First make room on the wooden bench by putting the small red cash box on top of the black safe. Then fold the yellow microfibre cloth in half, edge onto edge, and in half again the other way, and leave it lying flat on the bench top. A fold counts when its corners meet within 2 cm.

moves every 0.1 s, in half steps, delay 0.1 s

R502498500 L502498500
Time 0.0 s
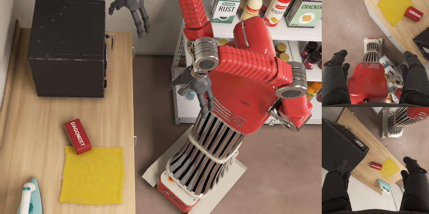C559 R506762491500600500574500433126t518426647i518574647m482574647r482426647e552742546 L560768416500600500426500567126t518574647i518426647m482426647r482574647e636739421

R496510496500496500500t500504500i500496500m500496500r500504500e488508503
R487528487500492500500t500507500i500493500m500493500r500507500e470518508
R475552477500484500500t500510500i500490500m500490500r500510500e456526508
R466572466500478500500t500509500e454528504 L498498502
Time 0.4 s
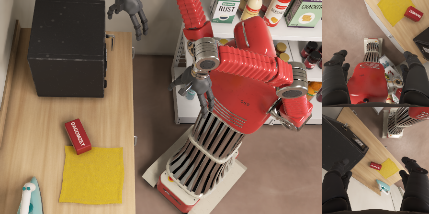C559 R504766489500600500577500436120t518432647i518568647m482568647r482432647e549744547 L560768416500600500426500567126t518574647i518426647m482426647r482574647e636739420

R462588458500474500500t500507502i500488503m500488503r500512503
R460590456498472500500t500496500i500500499m500500499r500500499
R460590458498472500500t500497499i500499499m500499499r500501499
R458590458500472500500t500500498i500501498m500501498r500499498
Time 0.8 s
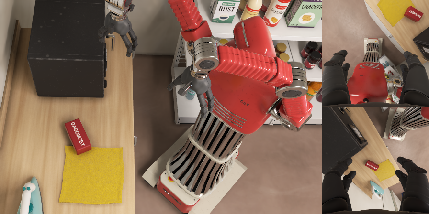C559 R496785480501600500588500452108t518436648i518560648m482560648r482440648e539749546 L560768416500600500426500567126t518574647i518426647m482426647r482574647e636739421

R460590458500472502500t500504500
R460592456498472502500t500514502i500480502m500480502r500520502
R460592458498472500500t500502500i500501500m500501500r500499500
R460590460500472500500i500503500m500503500r500497500e454534468
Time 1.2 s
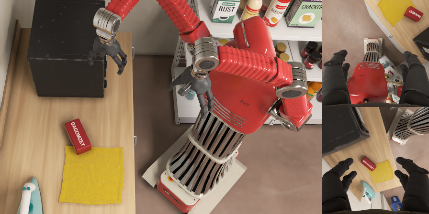C559 R486807469501600500596499474090t518445648i518551648m482551648r482449648e527756540 L560768416500600500426500567126t518574647i518426647m482426647r482574647e636739421

R458590458498472502500
R458590456498474502500
R460590456498474502500
R462588458498472502500
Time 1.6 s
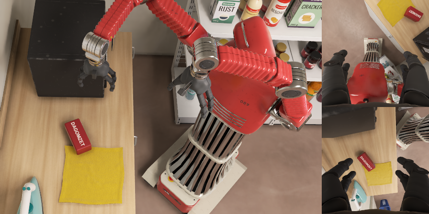C559 R477827460500600500600500494104t518440647i518560647m482560647r482440647e518763531 L560768416500600500426500567126t518574647i518426647m482426647r482574647e636739421

R460592458498472500500
R458588458500474500500
R460588458500474502500
R460590456498472502500
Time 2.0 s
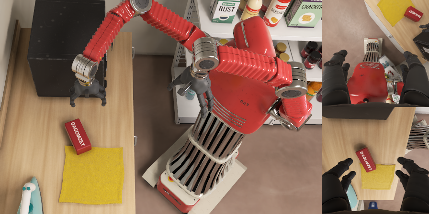C559 R469845452501600501599499512104t518440647i518560647m482560647r482440647e512769522 L560768416500600500426500567126t518574647i518426647m482426647r482574647e636739421

R460588458498472502500
R460588458498472502500e473560443
R462582460498474502500e477562445
R468570466498480502500e482556451
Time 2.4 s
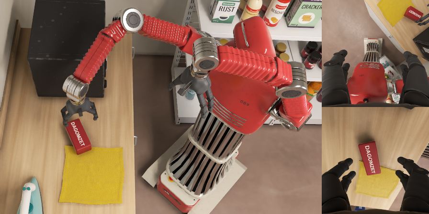C559 R459867442500600500594499534104t518440647i518560647m482560647r482440647e505784505 L560768416500600500426500567126t518574647i518426647m482426647r482574647e636739421

R477550475498484502500
R485530483500490502500
R492514492500494502500
hold
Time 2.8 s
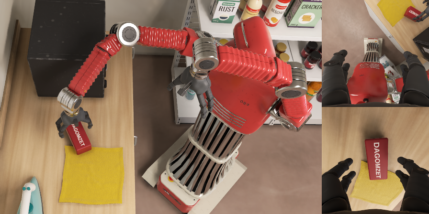C559 R456875438500600501591500542104t518440647i518560647m482560647r482440647e504790499 L560768416500600500426500567126t518574647i518426647m482426647r482574647e636739421

R502498500498500500500
R502496502
hold
hold
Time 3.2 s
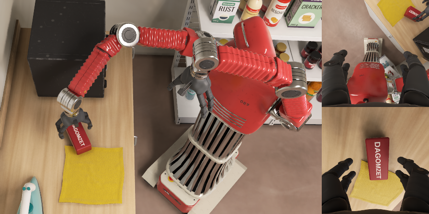C559 R455876437500600500590500543104t518440647i518560647m482560647r482440647e503791499 L560768416500600500426500567126t518574647i518426647m482426647r482574647e636739421

hold
R502492502
hold
hold
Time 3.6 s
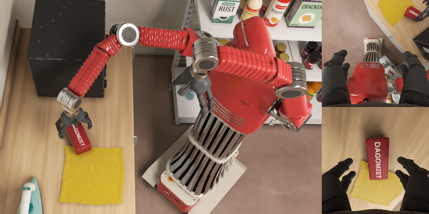C559 R455875437500600500590500543104t518440647i518560647m482560647r482440647e503791499 L560768416500600500426500567126t518574647i518426647m482426647r482574647e636739420

hold
R502502500
R510522499500498500500
R516546495
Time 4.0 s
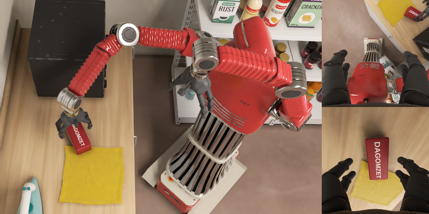C559 R456876437500600500590500543104t518440647i518560647m482560647r482440647e503791499 L560768416500600500426500567126t518574647i518426647m482426647r482574647e636739421

R514562495500498500500
R508562496500498500500
R504554500
R502540500e501512478
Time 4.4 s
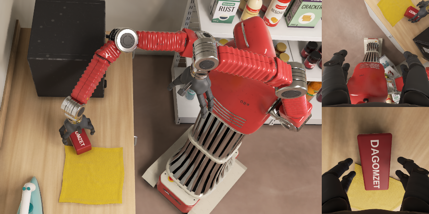C559 R458889436500600500590500544104t518440647i518560647m482560647r482440647e503795497 L560768416500600500426500567126t518574647i518426647m482426647r482574647e636739421

R502522502e505498480
hold
hold
R502498502
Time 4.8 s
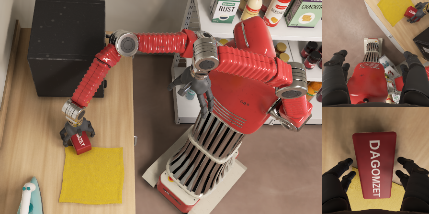C559 R458894436500600500590500544104t518440647i518560647m482560647r482440647e503796494 L560768416500600500426500567126t518574647i518426647m482426647r482574647e636739421

hold
hold
Rt500505500i500498499m500498499r500502499
Rt500509500i500494499m500494499r500506499
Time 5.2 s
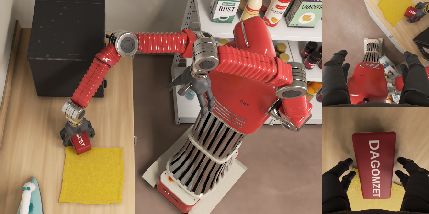C559 R458894436500600500590500544103t518440647i518559647m482559647r482441647e503796494 L560768416500600500426500567126t518574647i518426647m482426647r482574647e636739421

Rt500512500i500491500m500491500r500509500
Rt500509500i500490500m500490500r500510500
Rt500506500i500489500m500489500r500511500
Rt500504500i500488500m500488500r500512500
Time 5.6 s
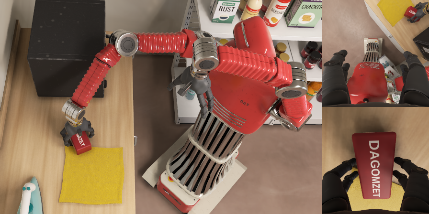C559 R458894436500600500590500544080t518453647i518548646m482548646r482452646e503796494 L560768416500600500426500567126t518574647i518426647m482426647r482574647e636739421

Rt500504500i500488500m500488500r500512500
Rt500505500i500488500m500488500r500512500
Rt500507500i500501500m500501500r500501500
Rt500508500i500501500m500501500r500499500
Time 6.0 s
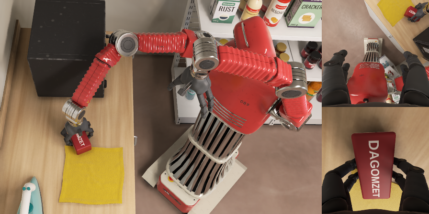C559 R458894436500600500590500544067t518457647i518540647m482541647r482459647e503796494 L560768416500600500426500567126t518574647i518426647m482426647r482574647e636739421

Rt500505500i500491499m500491499r500509499
Rt500515498i500470494m500470494r500527495
Rt500527493i500454485m500454485r500542487
Rt500531491i500452482m500452482r500546483
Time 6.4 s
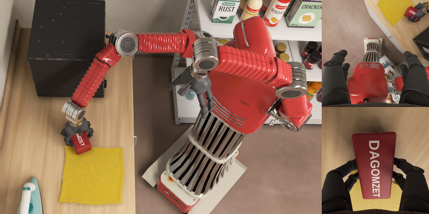C559 R458894436500600500590500544064t518459647i518540647m482540646r482460646e503796494 L560768416500600500426500567126t518574647i518426647m482426647r482574647e636739421

Ri500454483m500454483
R500496500r500546484
hold
hold
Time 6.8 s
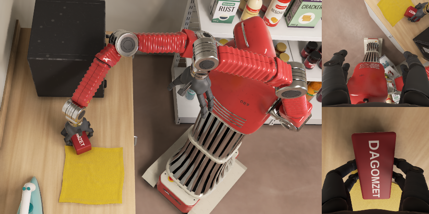C559 R458894436500600500590500544063t518460646i518539646m482540646r482460646e503796494 L560768416500600500426500567126t518574647i518426647m482426647r482574647e636739421

R500464502500502500500
R502430506500504500500
R501402516500506502500
R504388532500508500500
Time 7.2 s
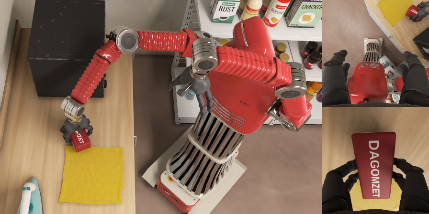C559 R458886437500600500591500542063t518460646i518539646m482540646r482460646e504793495 L559768416500600500426500567126t518574647i518426647m482426647r482574647e636739421

R504386542500510500500
R502390546500510500500
R502392546500508500500e511462561
R504390546500508500500e509472565
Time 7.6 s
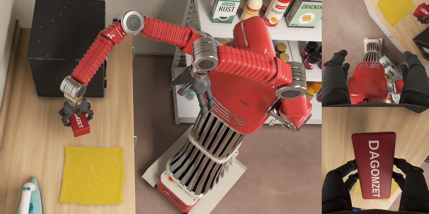C559 R458860447500600500593500535063t518460646i518539646m482540646r482460646e507778510 L560768416500600500426500567126t518574647i518426647m482426647r482574647e636739420

R504394548502508500500e511472553
R504390548502510500500
R504392546500510498500
R504394546500508500500
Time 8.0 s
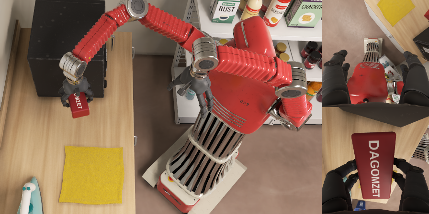C559 R459841456500600500596500530063t518460646i518539646m482540646r482460646e510773518 L560768416500600500426500567126t518574647i518426647m482426647r482574647e636739421

R503394552500508500500
R505398556500510500500
R505406568502510500500
R504414580502510500500
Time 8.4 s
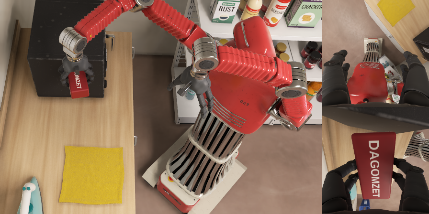C559 R459818469500600500598500522063t518460646i518539646m482540646r482460646e516765529 L560768416500600500426500567126t518574647i518426647m482426647r482574647e636739420

R503434590500510500500
R503448600500510500500
R505466606502510500500
R504478608502510500500
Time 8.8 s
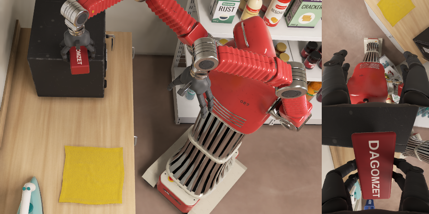C559 R459809487500600500599500516063t518460646i518539646m482540646r482460646e519764539 L560768416500600500426500567126t518574647i518426647m482426647r482574647e636739420

R504490608500508500500
R504498608500508500500
R504504608502508498500e523526565
R503508598502508498500e532508550
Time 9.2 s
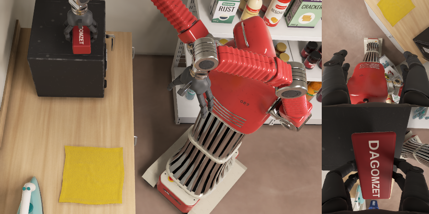C559 R460808513500600499600500509063t518460646i518539646m482540646r482460646e525771559 L560768416500600500426500567126t518574647i518426647m482426647r482574647e636739420

R504518576502506500500e526510541
R504530548502504500500e514520535
R501540524502502500500
R499536510
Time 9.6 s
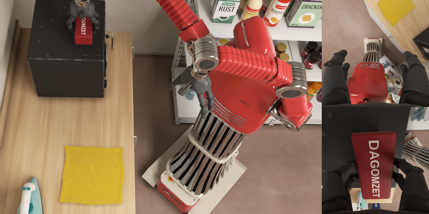C559 R461814525500600500600500505063t518460646i518539646m482540646r482460646e528774566 L560768416500600500426500567126t518574647i518426647m482426647r482574647e636739420

R502520502
R504500500
hold
hold
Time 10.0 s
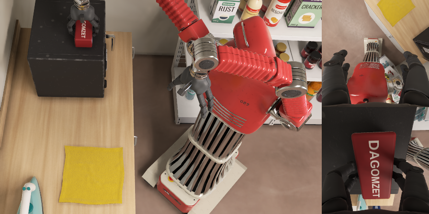C559 R461819525500600500600500505063t518460646i518539646m482540646r482460646e528777568 L560768416500600500426500567126t518574647i518426647m482426647r482574647e636739421

R500496500t500524495i500464490m500464490r500536491
Rt500508499i500487499m500487499r500513499
Rt500499500i500500501m500500501r500500501
Ri500501500m500501500r500499500
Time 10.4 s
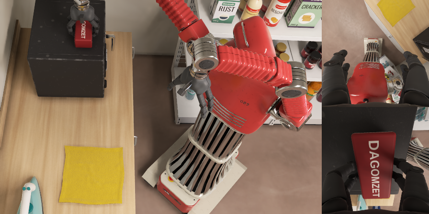C559 R460819525500600500600500505066t518459646i518540647m482541647r482459647e528777568 L560768416500600500426500567126t518574647i518426647m482426647r482574647e636739421

R502494502
Rt500499500i500500499m500500499r500500499
Rt500498500i500502500m500502500r500498500
Rt500494500i500507500m500506500r500494500
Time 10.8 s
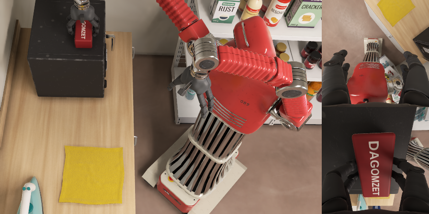C559 R460819525500600500600500505069t518457646i518542647m482542646r482457646e528776568 L560768416500600500426500567126t518574647i518426647m482426647r482574647e636739421

Rt500491500i500510500m500510500r500490500
Rt500491500i500510500m500509500r500491500
Rt500495500i500506500
hold
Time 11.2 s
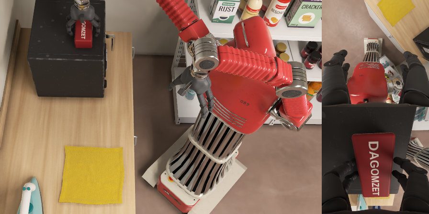C559 R460819525500600500600500505088t518448647i518552647m482551647r482448647e528776568 L560768416500600500426500567126t518574647i518426647m482426647r482574647e636739420

hold
hold
hold
hold
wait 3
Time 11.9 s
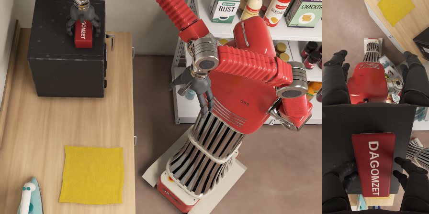C559 R460819525500600500600500505090t518447647i518553647m482552647r482447647e528776568 L560768416500600500426500567126t518574647i518426647m482426647r482574647e636739421

hold
R502494500
R502476500
R502458500
R502446502
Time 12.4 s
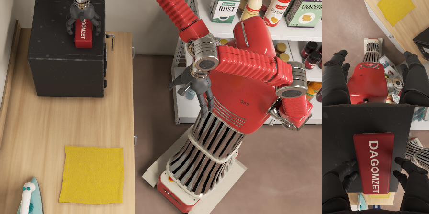C559 R460816525500600500600500505090t518447647i518553647m482552647r482447647e528776568 L560768416500600500426500567126t518574647i518426647m482426647r482574647e636739421

R502442500
R500450500e509466476
R500464500e513466479
R502480502e509478488
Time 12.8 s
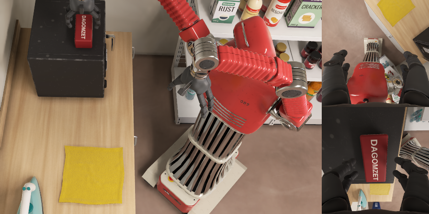C559 R460805525500600500600500505090t518447647i518553647m482552647r482447647e529769563 L560768416500600500426500567126t518574647i518426647m482426647r482574647e636739421

R502492502
hold
hold
hold
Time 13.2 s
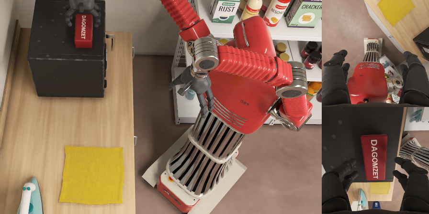C559 R461804525500600500600500505090t518447647i518553647m482552647r482447647e531766562 L560768416500600500426500567126t518574647i518426647m482426647r482574647e636739421

hold
R526494491502494502500t500507500i500497500m500497500r500503500
R553494483504486504500t500511500i500494500m500493500r500507500
R581490474508478508500t500513500i500490500m500490500r500510500
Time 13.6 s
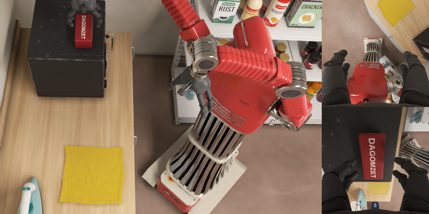C559 R464804524499600501600501508085t518450647i518552647m482551647r482448647e532766563 L560768416500600500426500567126t518574647i518426647m482426647r482574647e636739421

R600488467509472510500i500489500m500489500r500511500
R608488463509470510500i500488500m500488500r500512500
R606490463510470508500t500502500i500489500m500489500r500511500
R604490463508470506500t500504500i500495500m500495500r500505500
